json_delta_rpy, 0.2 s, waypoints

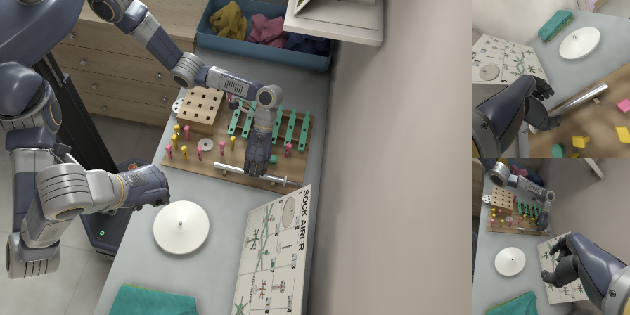R 390 -314 1202, 1 0 -100, 57 82 0, 24, tips 15 20 124, 15 74 125, 6 43 74, -10 40 66, -21 39 60. L 555 10 881, 0 0 -100, -1 100 0, 48, tips 15 -15 124, 21 -78 125, 4 -78 125, -12 -79 122, -28 -81 109. Base. Camera 623 -575 1893, -10 50 -86, 97 25 3

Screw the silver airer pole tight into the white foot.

{"right": {"position": {"x": 0.1, "y": 0.0, "z": 0.0}, "index": {"index_x": 0.3, "index_y": 0.2, "index_z": 0.1}, "middle": {"middle_x": -0.1, "middle_y": -0.6, "middle_z": 0.2}, "ring": {"ring_x": 0.0, "ring_y": 0.0, "ring_z": -0.2}, "little": {"little_x": 0.5, "little_y": -0.5, "little_z": -0.7}}, "left": {"position": {"x": 1.2, "y": 0.0, "z": -16.4}, "rotation": {"roll": 0.4, "pitch": 0.0, "yaw": -0.4}, "thumb": {"thumb_x": 0.1, "thumb_y": 0.3, "thumb_z": 0.0}, "index": {"index_x": 0.2, "index_y": -0.3, "index_z": 0.0}, "middle": {"middle_x": 0.0, "middle_y": -0.1, "middle_z": 0.0}, "ring": {"ring_x": 0.0, "ring_y": 0.2, "ring_z": 0.0}, "little": {"little_x": 0.4, "little_y": -0.7, "little_z": 0.4}}, "base": {"forward": -0.1, "left": 0.0, "turn_left": 0.0}}
